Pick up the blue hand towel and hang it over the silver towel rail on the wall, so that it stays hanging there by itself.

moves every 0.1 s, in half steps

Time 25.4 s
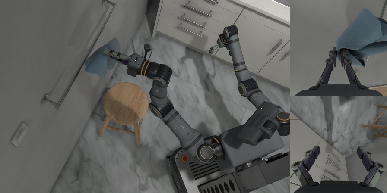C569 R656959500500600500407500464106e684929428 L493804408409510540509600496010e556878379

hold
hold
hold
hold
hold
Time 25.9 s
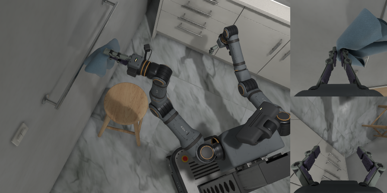C569 R656959500500600500407500464106e684929428 L493804408409509540508600496010e555878379

hold
L504496498502500502500
hold
hold
hold
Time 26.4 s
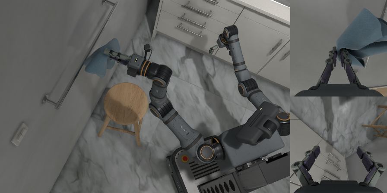C569 R656959500500600500407500464106e684929428 L493804408409509540508600497010e555878379

hold
hold
hold
hold
hold
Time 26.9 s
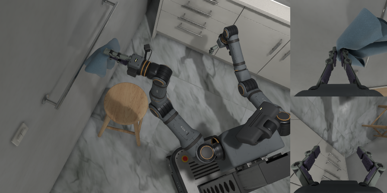C569 R656959500500600500407500464106e684929428 L493804408409509540508600497010e555878379

hold
L490484503
L477468509
L458446518
L447432523
L433432529505502505500
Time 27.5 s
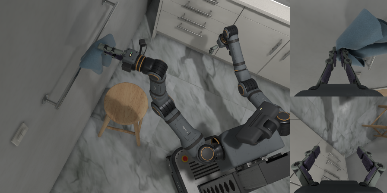C569 R656959500500600500407500464106e684929428 L486797411409510540509600496010e557869378

L427442532506502511500
L422462534508504515500
L418478535508504517500
L418492535510504519500
L421502532510504519500
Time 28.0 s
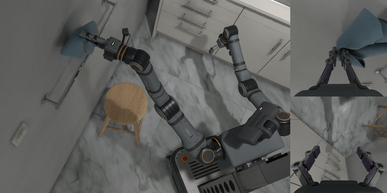C569 R656959500500600500407500464106e684929428 L469789418409501542501600500010e559856371

L433522529508504515500
L446542521
L467562512500500500500
L485576506497498492500
L498582500494496487500
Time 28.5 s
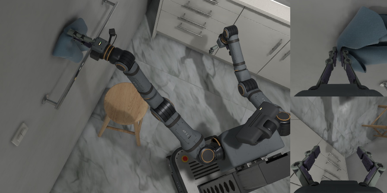C569 R656959500500600500407500464106e684929428 L457799423410497543497600502010e554862370

L506584497494496485500
L509584493494496485500
L517586490494496487500
L530584484495496491500
L548578478
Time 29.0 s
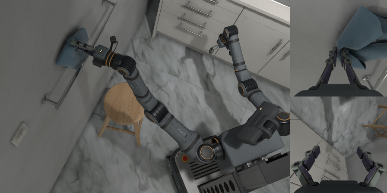C569 R656959500500600500407500464106e684929428 L460818422409507540506600498009e549881373

L563570472
L570564467499500496500
L572564466
L570564467
L563568470
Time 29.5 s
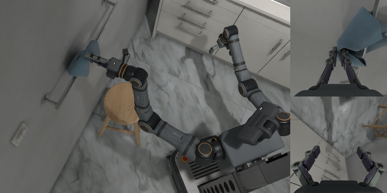C569 R656959500500600500407500464106e684929428 L474833416409507540507600497009e544903366

L555570473
L546574478
L536576481
L525576487
L515576490
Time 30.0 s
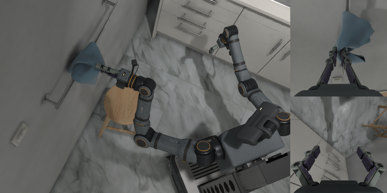C569 R656959500500600500407500464106e684928428 L484849412409508540507600497009e539915349

L501572496
L490568501
L483556506
L483544506
L490526503
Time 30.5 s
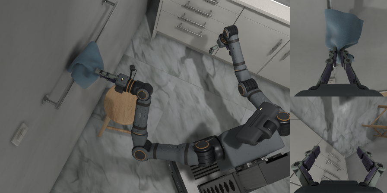C569 R656959500500600500407500464106e684928428 L481863413409508540508600497009e538918335

hold
L502502498498500498500
hold
hold
hold
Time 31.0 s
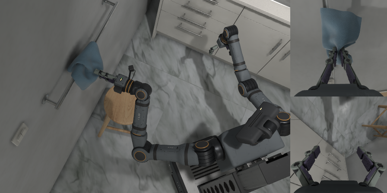C569 R656959500500600500407500464106e684928428 L481865413409509540508600496009e537918334

hold
hold
L504496498500500500513
hold
hold
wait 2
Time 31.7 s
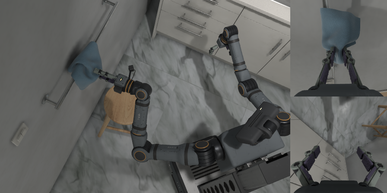C569 R656959500500600500407500464106e684928428 L481865413409509540508600496023e538918334

hold
L504498498500500500523
hold
hold
hold
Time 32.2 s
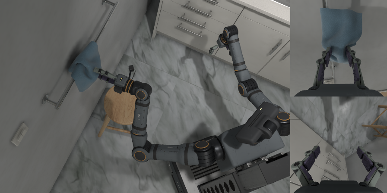C569 R656959500500600500407500464106e684928428 L481865413409509540509600496046e538918334

L505496495500500502514
L511496493
L523494489500500500515
L535492487
L548484484500500500512
